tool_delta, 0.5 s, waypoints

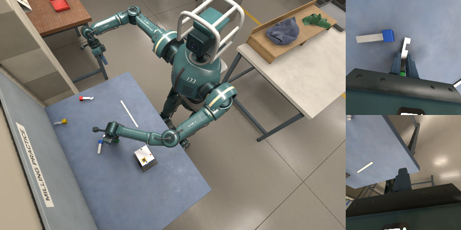R -360 956 835, 32 92 -23, -18 30 94, 0. L -282 1071 349, -27 96 9, 33 0 94, 13. Base. Camera 1092, 8 90 44, 100 -9 0

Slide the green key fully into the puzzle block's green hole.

R483350504513521470545 L505497419484520445487
